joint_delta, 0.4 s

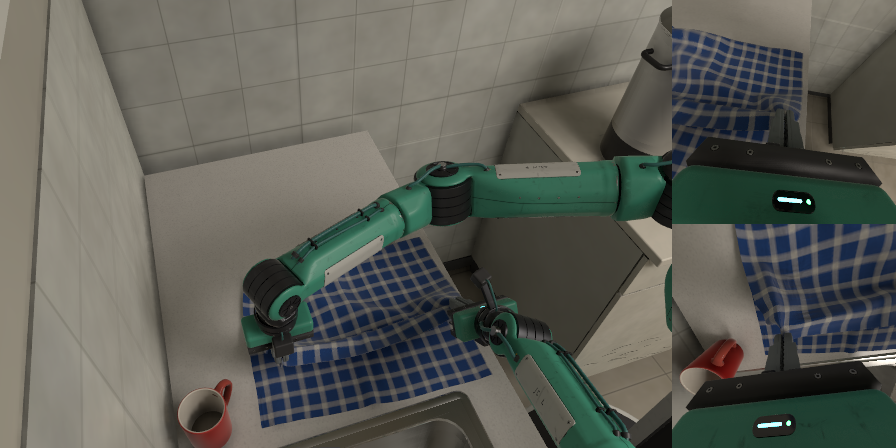R joints 79 28 -70 54 72 -95 113, 781 -292 95, 1 -1 -100, -100 -1 -1, 2. L joints 96 -3 -111 99 68 -21 30, 432 -291 98, 1 -76 -65, -100 0 -1, 3. Torso joints 692. Camera 835 175 973, -21 -63 -75, -95 31 1

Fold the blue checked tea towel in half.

R499499499500499502501498 L506498495501505500500503
